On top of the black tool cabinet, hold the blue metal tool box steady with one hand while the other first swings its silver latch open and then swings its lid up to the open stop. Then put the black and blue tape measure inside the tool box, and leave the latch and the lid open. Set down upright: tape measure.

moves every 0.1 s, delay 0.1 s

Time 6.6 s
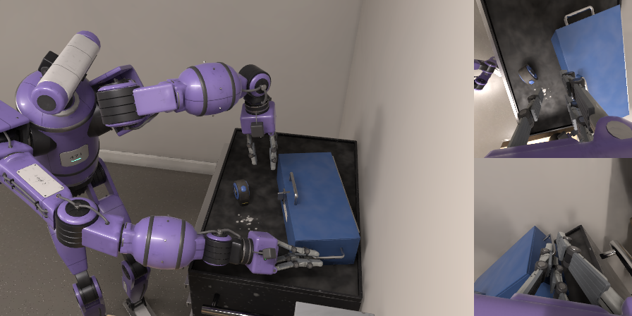C539 R548730430596526511486579440004e406696427 L520702497513599498599487490042e435637463

R486501501500503501500
R483501502500504501500
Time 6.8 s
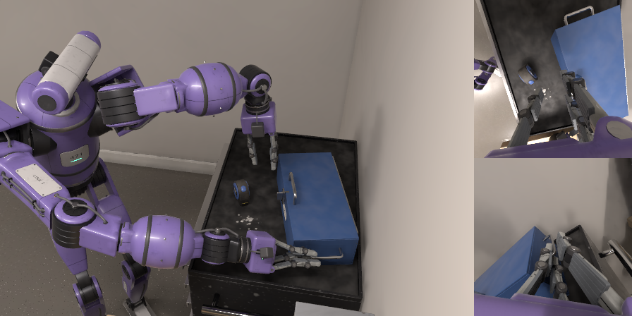C539 R545730430596525508484578440004e404692424 L520702497513599498599487490042e435637463

R482501502500504501500
R483501502501504501500
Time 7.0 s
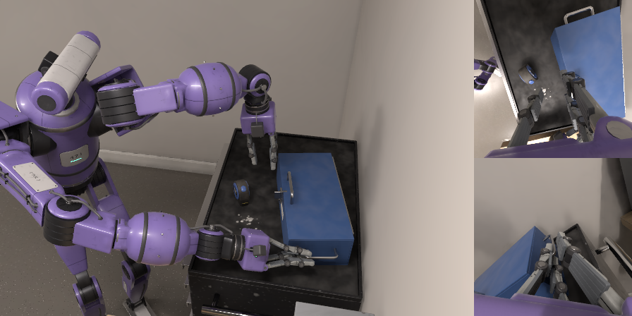C539 R541730430597525504482578440004e402687422 L519702497513599498599487490042e435637463

R483501502501504501500
R483501503500503501500
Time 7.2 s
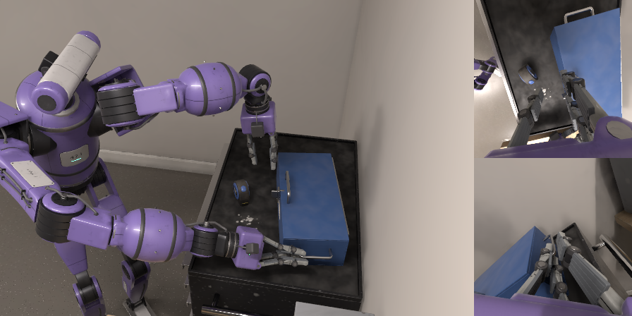C539 R538730431597526501480578441004e400682420 L520702497513599498599487490042e435637463

R485501503500503501500
R488501503501503501500
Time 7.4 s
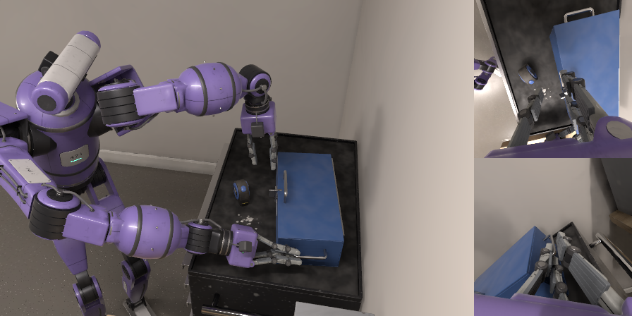C539 R534730431597526498478578442004e399679419 L519702497513599498599487490042e435637463

R492501502
R495501501
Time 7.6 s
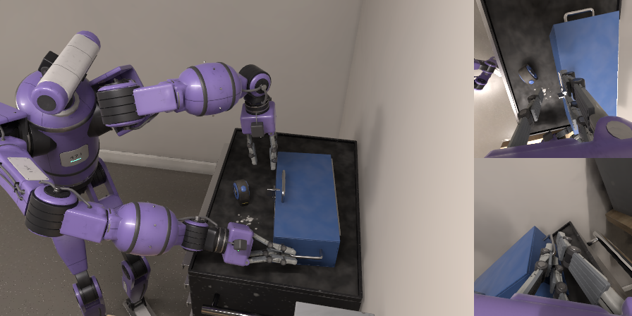C539 R532730432596526496477578443004e398677419 L520702498513599498599487490042e435637463

R498501501500500500500
hold
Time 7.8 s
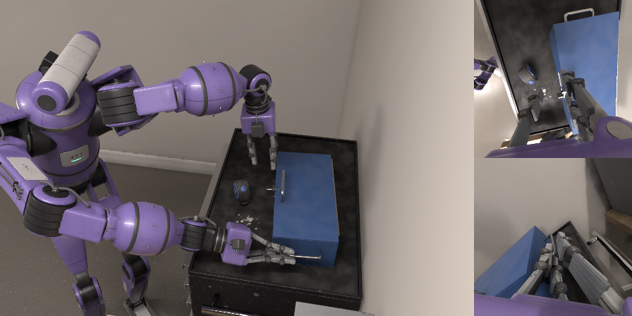C539 R532730432597526496477578442004e398677418 L520702497513599498599486490042e435637463

hold
L500503500500500500460
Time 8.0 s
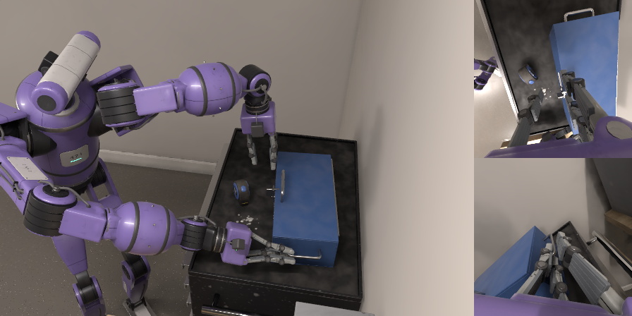C539 R532730432597526496477578442004e398677419 L520702498513599498599486490042e435637463

L501506499500500500460
L502511499500500500460
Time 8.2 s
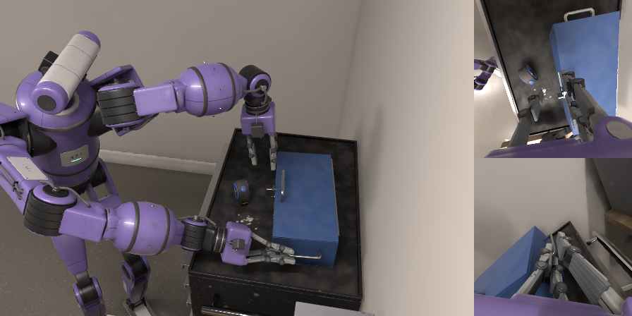C539 R532730432597526496477578442004e398677419 L520704497513599498599486490042e435637463

L502514499
L502516500500500500464
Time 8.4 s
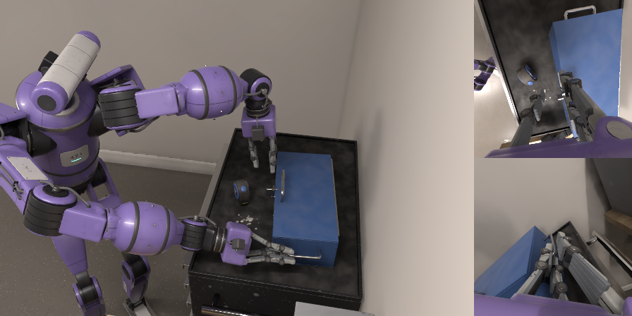C539 R532730432597526496477578442004e398677419 L520707497513599498599487490020e436639462

L502516499
L502516499
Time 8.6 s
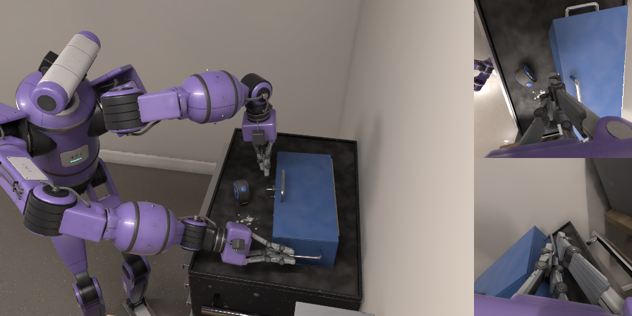C539 R532730432597526496477578442004e398677419 L521710497513599498599487490000e437641462

L502516499e504506498
L502517499e503506498
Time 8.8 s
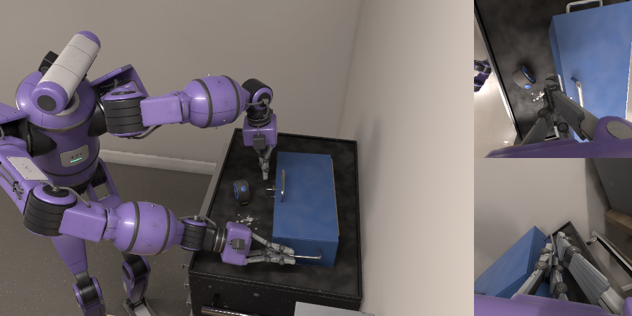C539 R532730432597526496477578442004e398677419 L521714497513599498599487490000e438642461

L502518499e504507498
L502515496e502508497
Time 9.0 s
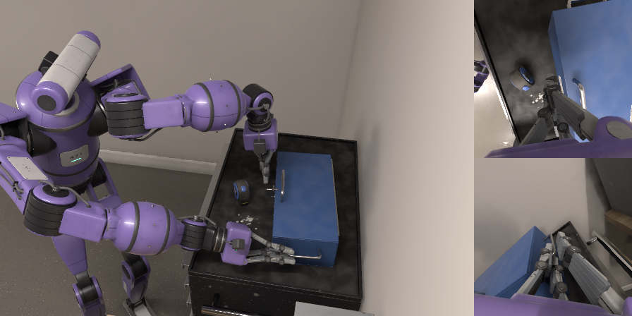C539 R532730432597526496477578442004e398677419 L522718497513599498599487490000e439644461

L501511493e499505497
L500508489
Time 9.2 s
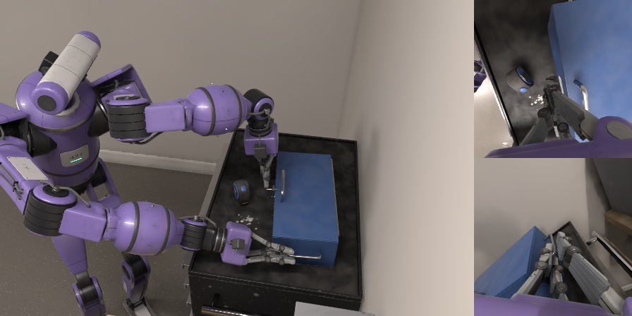C539 R532730432597526496477578442004e398677419 L522720495513599498599487490000e439645460

L499505487
L498507487
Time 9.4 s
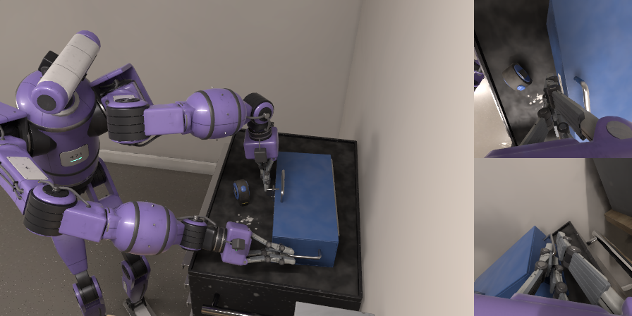C539 R532730432597526496477578442004e398677419 L522722493513599498599486491000e438646459

L499510488
L500512491
